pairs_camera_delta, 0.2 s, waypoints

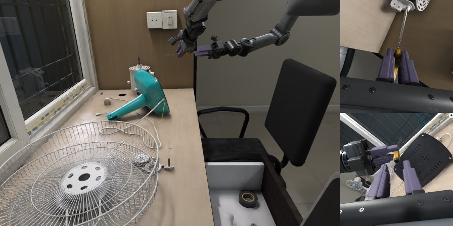R 146 -313 1206, -92 18 -34, -27 32 91, 28. L 49 -295 1165, -27 31 91, -27 -93 24, 14. Base. Camera 461, -3 -92 -40

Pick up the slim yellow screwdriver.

R: position x=-17 y=+4 z=-7 | L: position x=+0 y=+1 z=+0 rotation rx=-0.1 ry=+0.0 rz=-0.2 grip=-13 | base forward=+0 left=+0 turn_left=+0.0
